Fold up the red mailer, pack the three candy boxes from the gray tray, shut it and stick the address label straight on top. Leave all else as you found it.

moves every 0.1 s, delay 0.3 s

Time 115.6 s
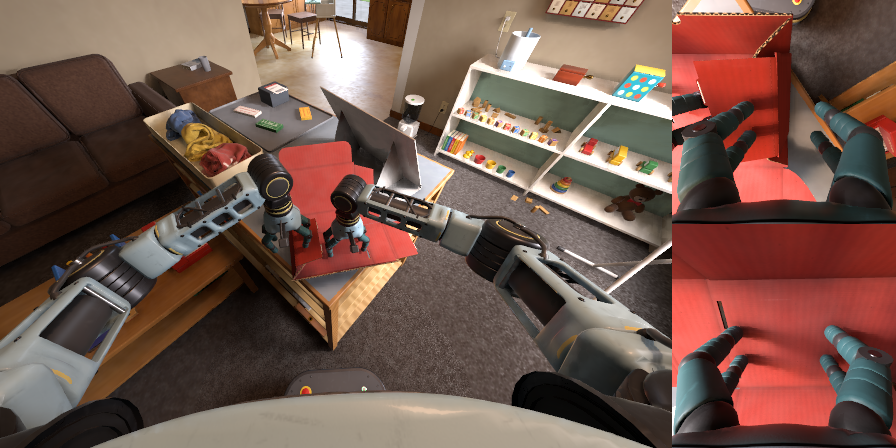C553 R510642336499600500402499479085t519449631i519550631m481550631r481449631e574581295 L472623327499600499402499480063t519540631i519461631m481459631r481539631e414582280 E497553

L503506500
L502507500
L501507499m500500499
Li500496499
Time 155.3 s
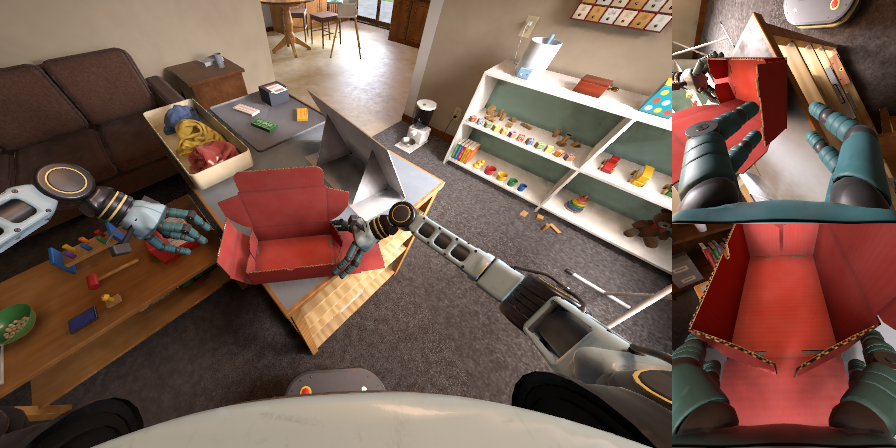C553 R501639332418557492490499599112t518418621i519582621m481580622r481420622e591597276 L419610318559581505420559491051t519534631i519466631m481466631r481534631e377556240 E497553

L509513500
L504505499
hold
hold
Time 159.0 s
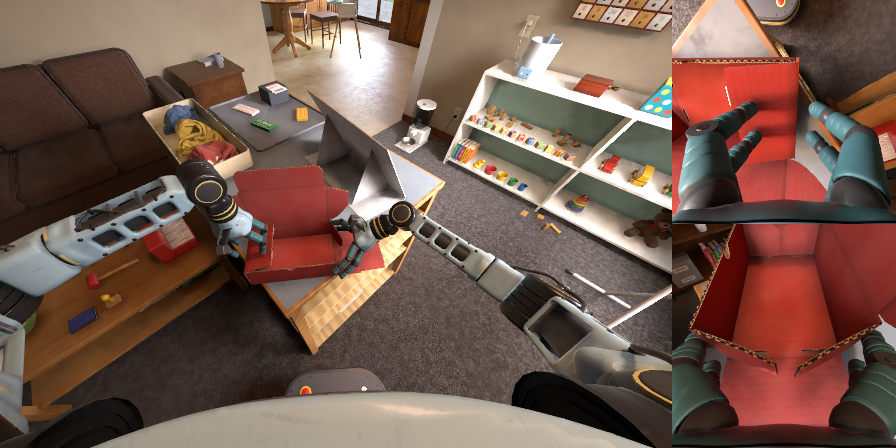C553 R501639332418557492490499599112t519419621i519582621m481580622r481420622e591596275 L446622321505600499401505489052t519534631i519465631m481466631r481534631e390567266 E497553

L501514499
L500514500
L499514499
L498513499m500499500
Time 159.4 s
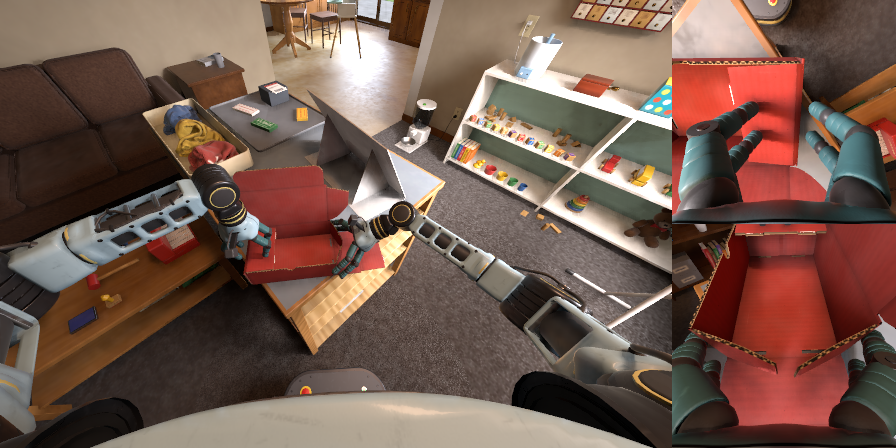C553 R501639332418557492490499599112t519419621i519582621m481580622r481420622e591596275 L447626321499600499401499489051t519534631i519466631m481467631r481534631e392569269 E497553

L496513499
L496512499m500498500
L496510499
L497507499
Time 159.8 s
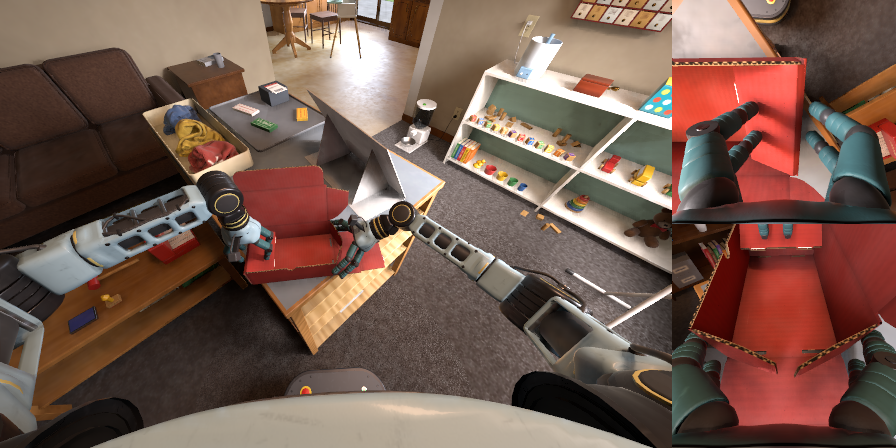C553 R501639332418557492490499599112t519419621i519582621m481580622r481420622e591596275 L447630321499600499401499489051t519534631i519466631m481467631r481534631e393570269 E497553

hold
hold
hold
L499503499t500495500r500495500
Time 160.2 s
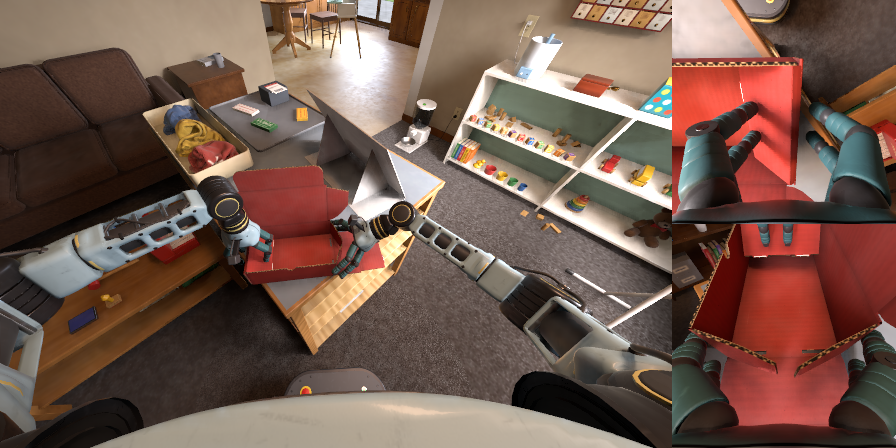C553 R501639332418557492490499599112t519419621i519582621m481580622r481420622e591596275 L446632321499600499401499489052t519534631i519465631m481465631r481534631e392571268 E497553

L499504499
L499506499t500495500r500495500
L499506499t500499500i500502500m500502500r500498499
L499506499t500495499i500510499m500510499r500492498
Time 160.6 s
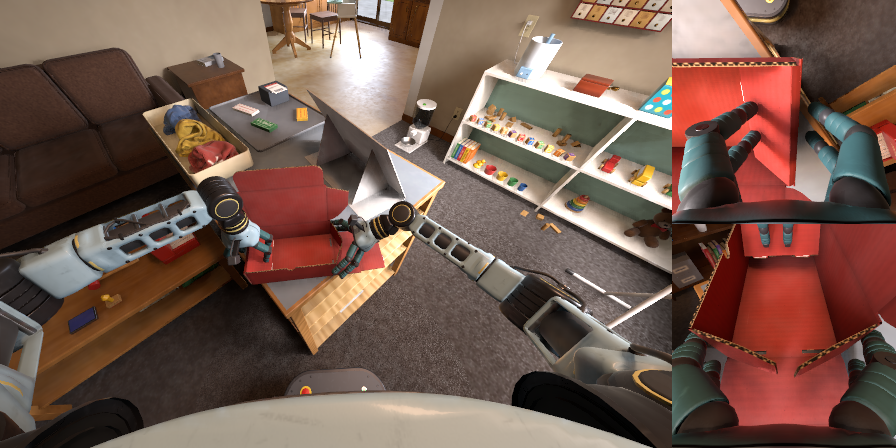C553 R501639332418557492490499599112t519419621i519582621m481580622r481420622e591596275 L446633321499600499401499489050t519531631i519465631m481465631r481532632e392571268 E497553

L499506499t500496499
Lt500494499i500510499m500510499r500492499
Rt500500501i500498501 Lt500495499i500508499m500507499r500493499
Lt500495499m500507499r500493499
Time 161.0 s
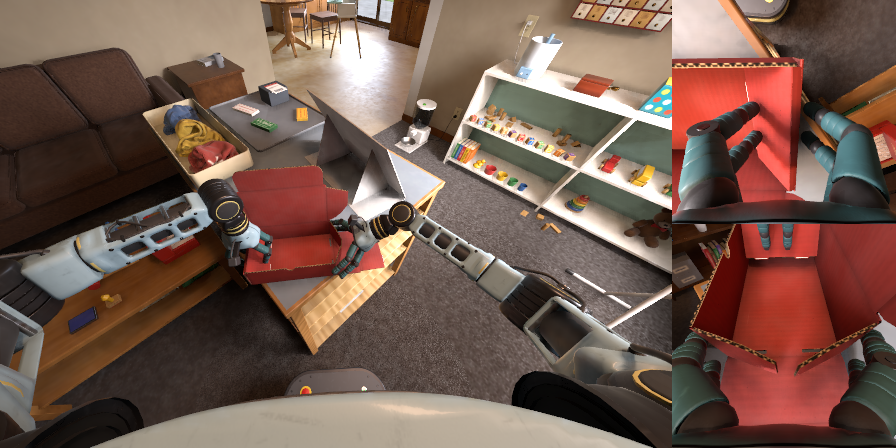C553 R501639332418557492490499599112t519419621i519582621m481580622r481420622e591596275 L445634321499600499401499489041t519526631i519469631m481469631r481526630e392571267 E497553

Li500507499r500493499
Lt500498500i500503500m500502500r500496500
Rt500503501i500497502m500497501r500502501 Lt500500501i500501500m500499500r500498500
Rt500504502i500495503m500496502r500504502 Lt500501500i500498500m500497500r500499500
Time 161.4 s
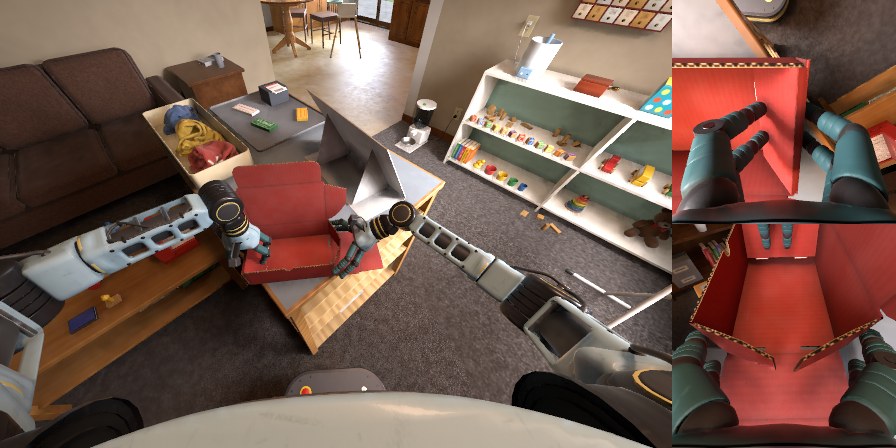C553 R501639332418557492490499599112t519419622i519581621m481580622r481420622e591596275 L445635321499600499401499489031t519522630i519475630m481475630r481523630e392572267 E497553

Rm500496502r500504502 Lt500501500i500498500r500501500
Lt500501500i500498500m500497500
Rt500502501i500496502m500499500r500501500 Li500498500
Rt500501501i500497502m500501500r500499500 Lt500501500
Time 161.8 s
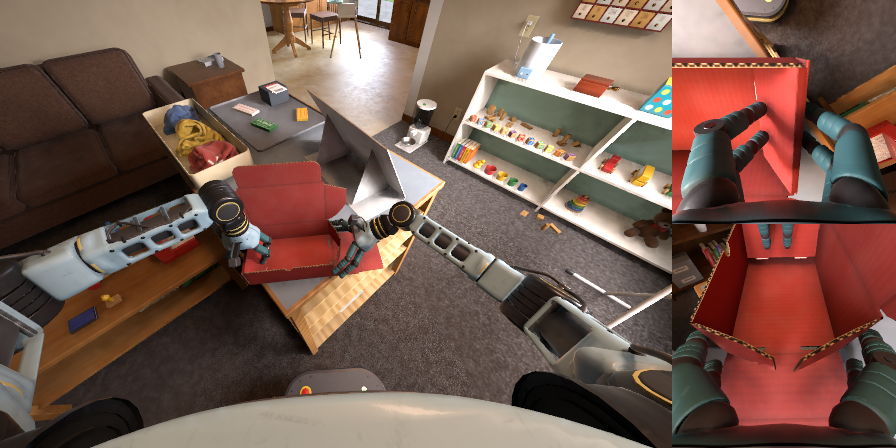C553 R501639332418557492490499599112t519420622i519581622m481578624r481422623e591596275 L445635321499600499401499489033t519523630i519474630m481474630r481523631e392572267 E497553

Rm500502499 Lt500499500i500501500m500501500r500498500
Ri500498501r500498499 L500503499t500492498i500512498m500512498r500487497
L499504499t500487496i500520494m500520494r500480493
Rt500501500 L499505499t500488496i500519494r500480493e499497501
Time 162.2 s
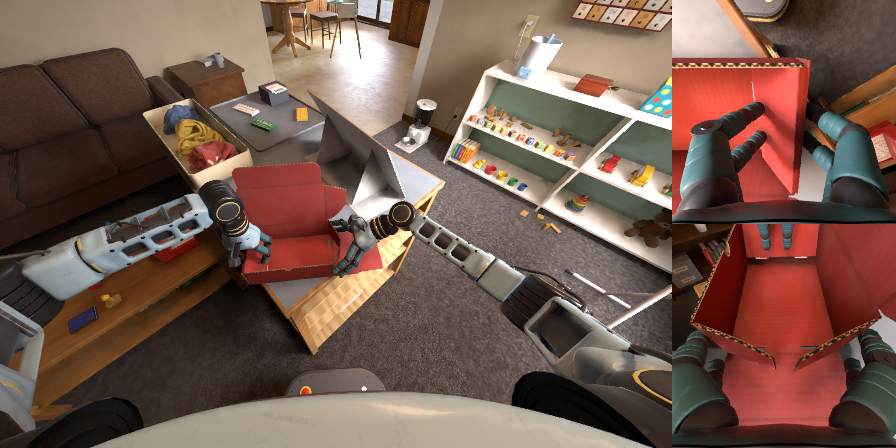C553 R501639332418557492490499599112t519420622i519580622m481577624r481423624e591596275 L445635321499600499401499489036t519525631i519472630m481472630r481524631e392572267 E497553

Rm500501499 L499504499t500487496i500517494m500516495r500479492
L500504499t500488497i500513496m500511497r500480492
Ri500497502 L501504499t500489497i500511497m500510498r500481493
L501504499t500491498i500511497m500510497r500483493
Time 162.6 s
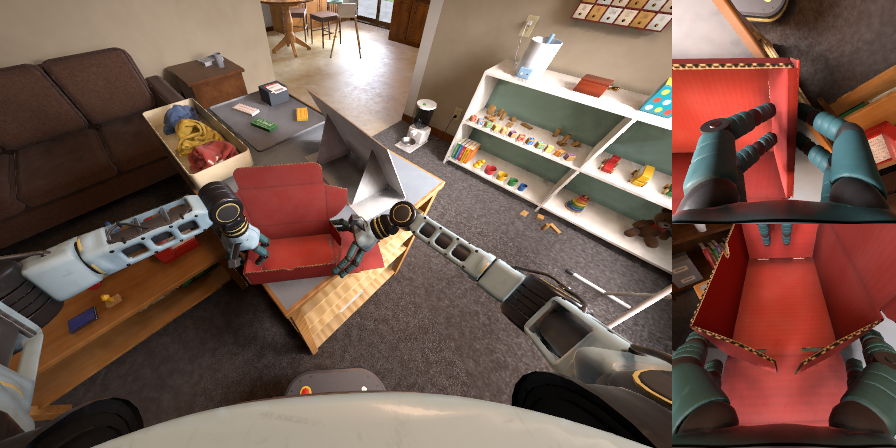C553 R502639332418557493490499600112t519419622i519582621m481578623r481422623e591596275 L445636321499600499401498489013t519515628i519486627m481487627r481515628e392571267 E497553

Rr500499500 Lt500495499i500507498m500506499r500488496
Lt500499500i500501500m500500501r500494498
Lt500502501i500498501m500496501r500498500
Lt500503502i500495502m500494502r500500501
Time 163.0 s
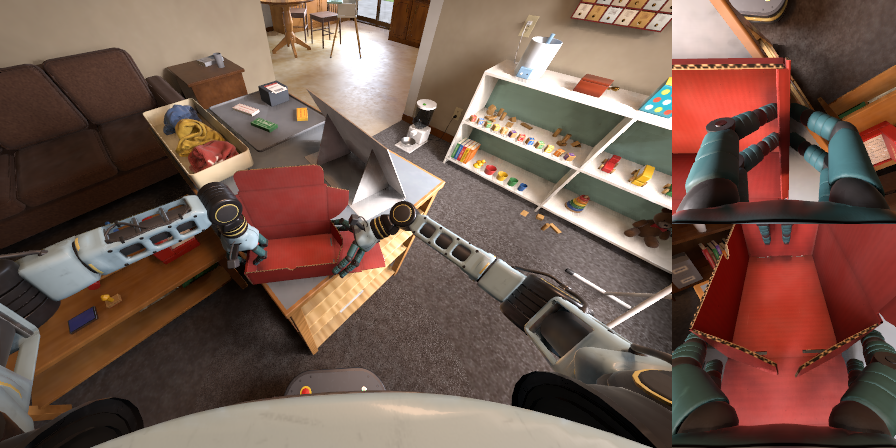C553 R502639332418557493490499600112t519419621i519582621m481579623r481422623e591596276 L444636321499600499401498488004t519510628i519489627m481490627r481511628e392571267 E497553

Lt500503502i500494502m500493502r500502501
Lt500503501i500495502m500494502r500502501
Lt500503501i500497501r500502501
Li500498501m500497501r500502501
Lt500502500i500498500
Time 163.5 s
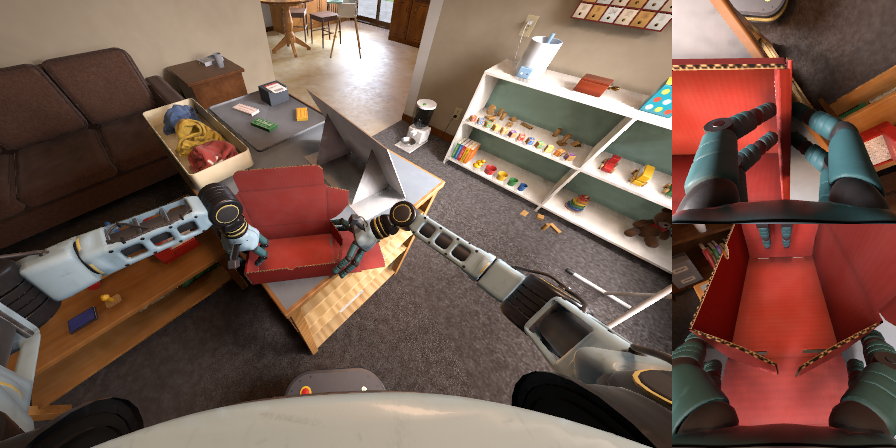C553 R501639332418557493490499600112t519419621i519582621m481579623r481421623e591596275 L444636321499600499401499489013t519513630i519484629m481485629r481513629e392571267 E497553

Lm500498500r500501500
Lt500501500i500499500
Lr500499500
Lt500497500i500504499m500504499r500495499
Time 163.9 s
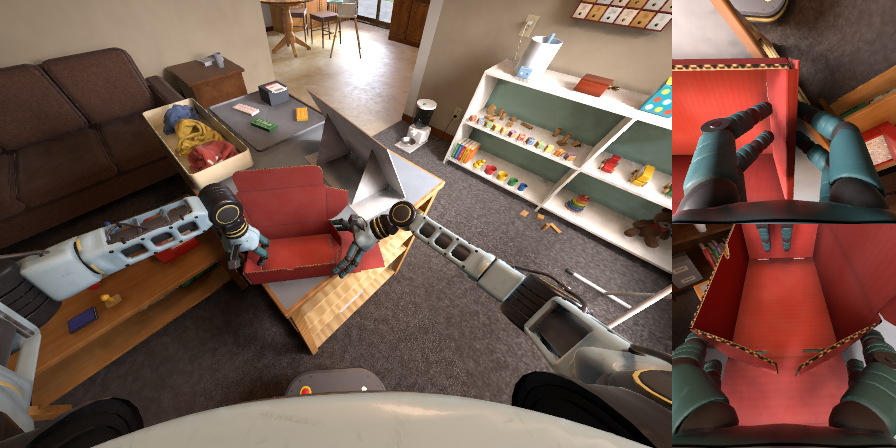C553 R501639332418557493490499600112t519419621i519582621m481579623r481421623e591596275 L444637321499600499401499489020t519516631i519480630m481480631r481517631e392571267 E497553

Lt500492497i500512496m500512496r500488495
L499502499t500485493i500524490m500524490r500476489
Lt500479489i500533482m500532483r500467480
L500502499i500525486m500524487r500471482
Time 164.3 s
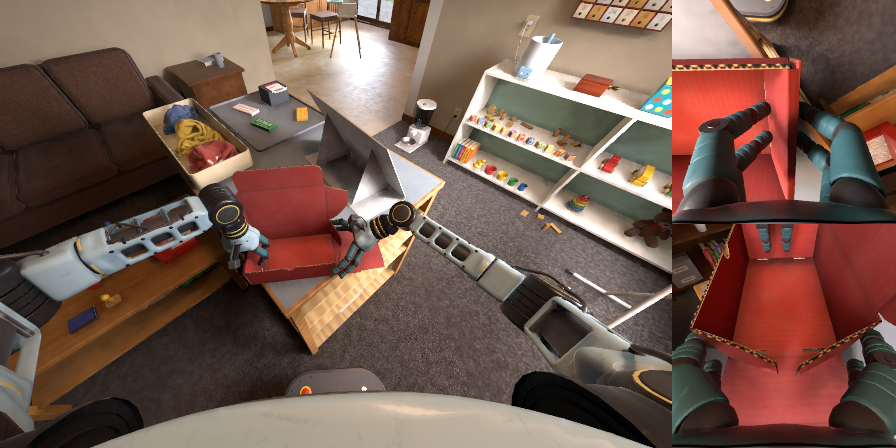C553 R501639332418557493490499600112t519419621i519582621m481579623r481421623e591596275 L444637321499600499401499489021t519517631i519479630m481479630r481517631e392571267 E497553

L500502499i500522488m500520488r500473483
L500503500t500485493
hold
hold
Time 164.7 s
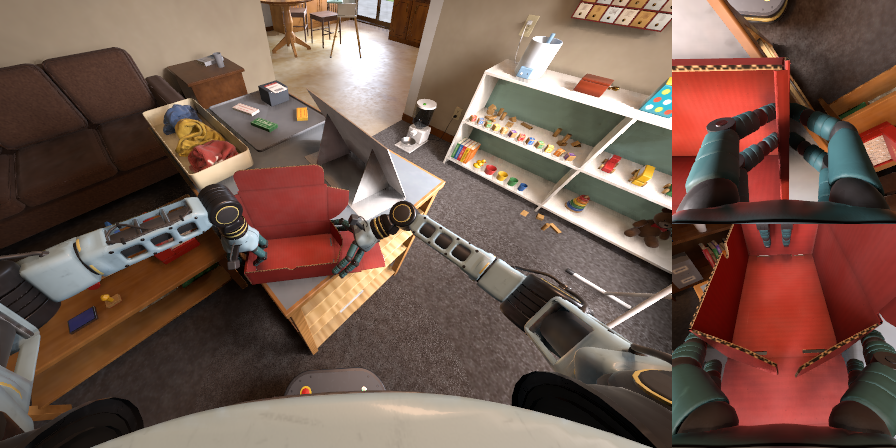C553 R501639332418557493490499600112t519419621i519582621m481579623r481421623e591596275 L444637321499600499401499489003t519509627i519490627m481491627r481510628e392571267 E497553

hold
hold
hold
hold
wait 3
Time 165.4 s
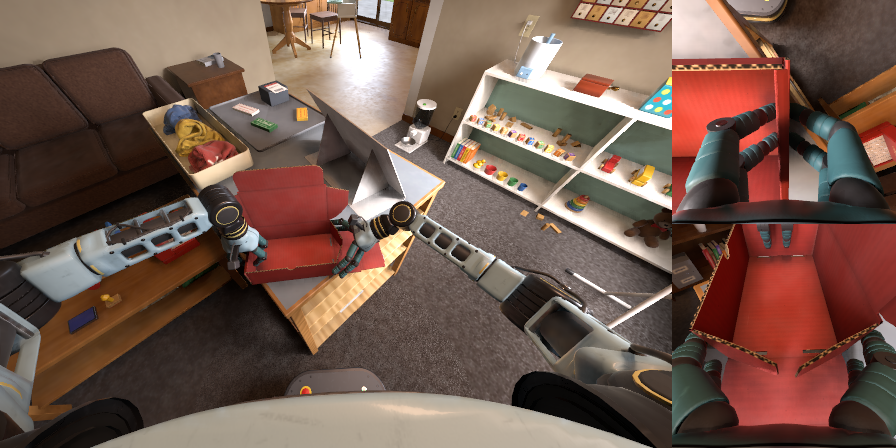C553 R501639332418557493490499600112t519419621i519582621m481579623r481421623e591596275 L444638321499600499401499489003t519509628i519490627m481490627r481510628e392571267 E497553

hold
L500503499
L500504499
L500505499
L501507499
L501508499
L501509499
hold
Lt500486492i500524486m500522487
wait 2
Lt500489495i500518490m500517491r500479488
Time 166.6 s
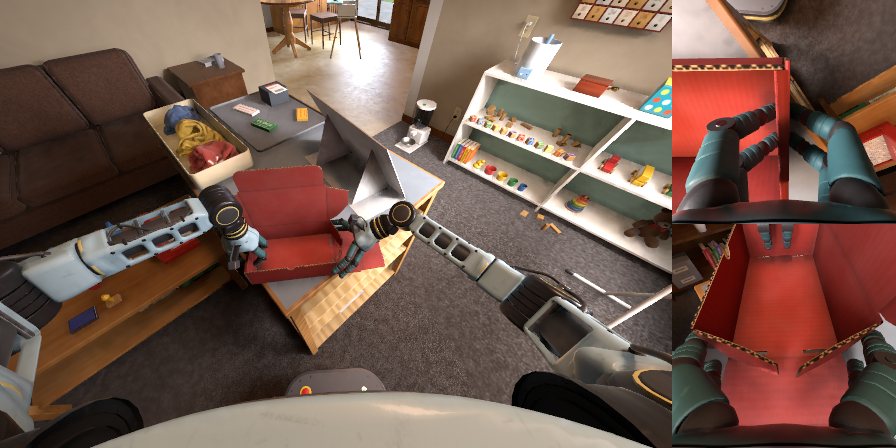C553 R501639332418557493490499600112t519419622i519582621m481579623r481421623e591597276 L443638322499600499401499489003t519509627i519490627m481491627r481509628e392572267 E497553

Lt500492497i500514494m500513494r500483492
Lt500494498i500511496m500510496r500486494
Lt500495499i500508497m500508497r500488495
L500510499t500496499i500507498m500506498r500489496
Lt500497499i500506498m500505498r500491496
L500511499i500505498m500504498
L500512499t500498499m500504499r500492497
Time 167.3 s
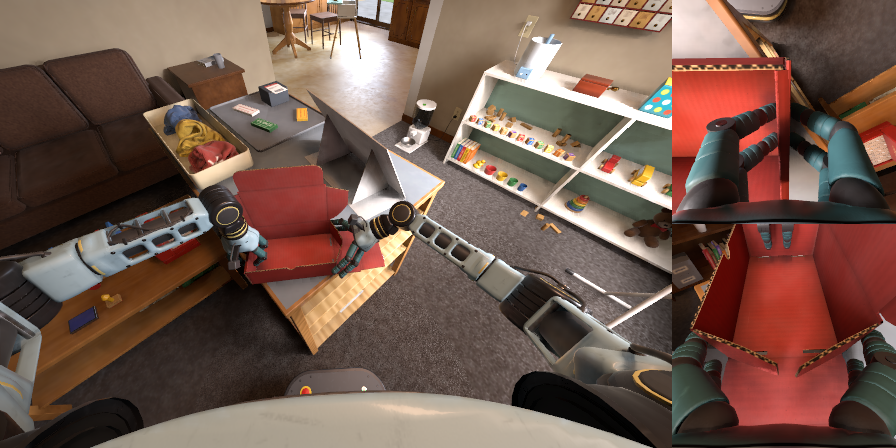C553 R501639332418557493490499600112t519419622i519582621m481579623r481421623e591597276 L443638322499600499401499489004t519510628i519490627m481490627r481510628e392572267 E497553

Li500505498m500504499
L500509499t500498500i500504499r500493498
Lm500504499
Lm500503499
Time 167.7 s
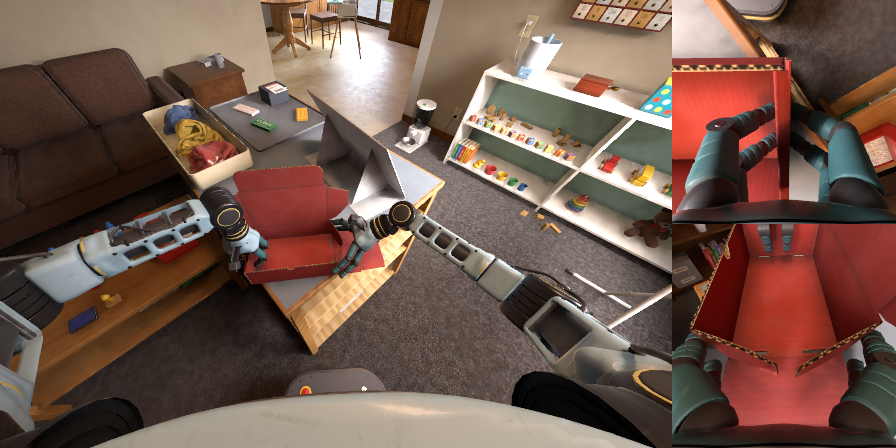C553 R501639332418557493490499600112t519419622i519582621m481579623r481421623e591596276 L443639322499600499401499488005t519510628i519489627m481489627r481510628e392572267 E497553

Lr500493498
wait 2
R503500499t500501500i500498501
R507499499t500499500i500499500 Li500504499
R513498500t500497499i500503499m500503499r500498499
R517497500t500495497i500506497m500505497r500495497 Lr500494498
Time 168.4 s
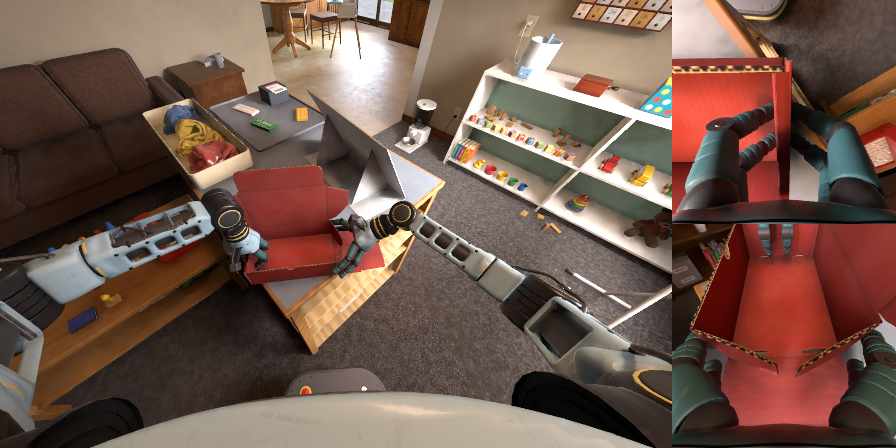C553 R501639332418557493490499600112t519419622i519582621m481579623r481421623e591596276 L443640321499600499401499489005t519510628i519489628m481489627r481511628e392572267 E497553

R520496501t500492495i500508495m500509495r500489493
R520496500t500494496m500508495r500491494
R518497500i500503498
R514498500m500503498
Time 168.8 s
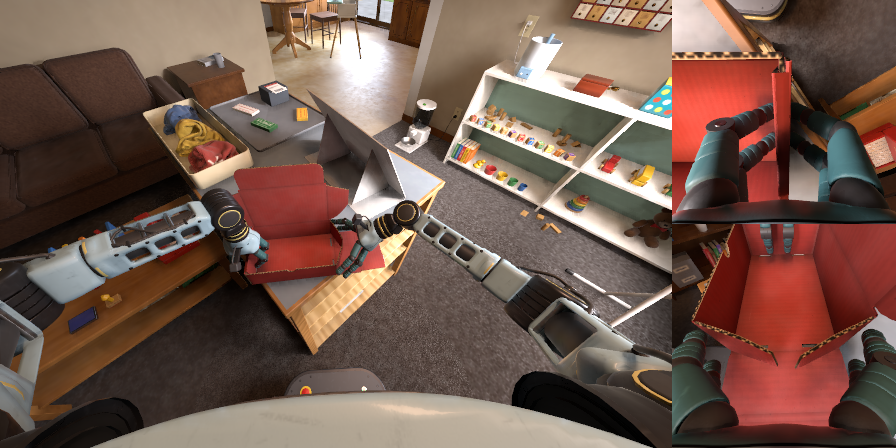C553 R505638332418557493490499600112t519416620i519584620m481581622r481419622e593596275 L444640321499600499401499489005t519510628i519488628m481489627r481510628e392572267 E497553

hold
R504500500
hold
hold
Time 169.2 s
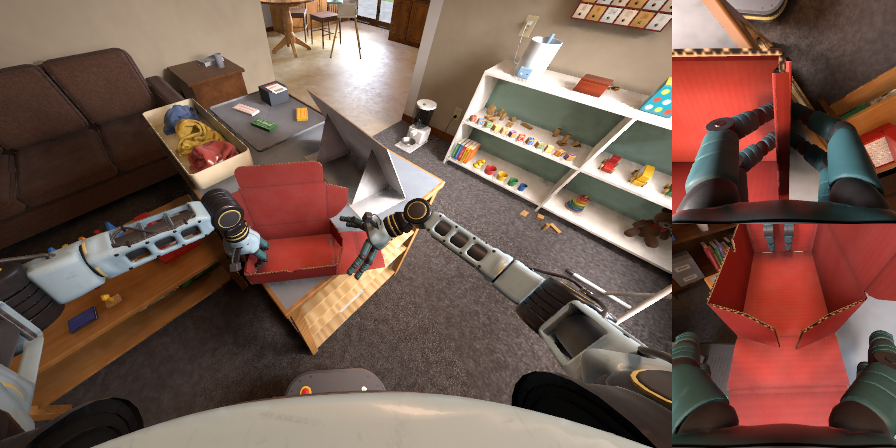C553 R511637332418557493490499600112t519411617i519589617m481588617r481411617e597595273 L444640321499600499401499489005t519510628i519488628m481489627r481510628e392572267 E497553

hold
hold
R500501499
hold
R501501499
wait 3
R501497498502497499500t500507504i500493504m500493504r500507504
R502493496504494497500t500513508i500487508m500487508r500513508
